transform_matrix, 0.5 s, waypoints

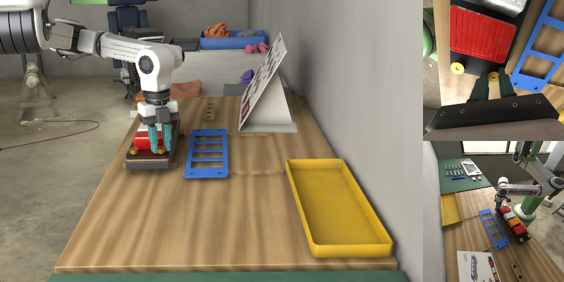R 551 219 74, 1 0 -100, 80 59 0, 25. Base. Camera 937 -939 533, -20 92 -35, 98 20 -3
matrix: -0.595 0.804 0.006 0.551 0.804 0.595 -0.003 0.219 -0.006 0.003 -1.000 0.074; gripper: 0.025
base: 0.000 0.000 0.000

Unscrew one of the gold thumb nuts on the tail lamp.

matrix: -0.966 -0.259 0.008 0.553 -0.259 0.966 -0.007 0.219 -0.006 -0.008 -1.000 0.074; gripper: 0.000
base: 0.001 0.000 0.000
